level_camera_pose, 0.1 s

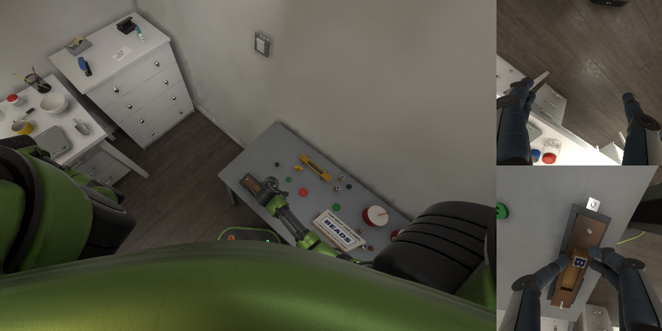R 97 951 245, 0 100 -4, -33 -4 -94, 28, tips 0 -23 146, 12 21 147, -12 22 147. L -720 767 216, 0 100 0, -8 0 -100, 126, tips 0 75 145, 12 -74 147, -12 -74 147. Base. Camera 1029, 0 92 39, 100 0 0
R524738311500600496467496406028t500500500i500500500m500500500 L320692304500600500492500400126t500500500i500500500m500500500 B500500500

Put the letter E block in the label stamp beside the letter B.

R526723312499600497462497407028
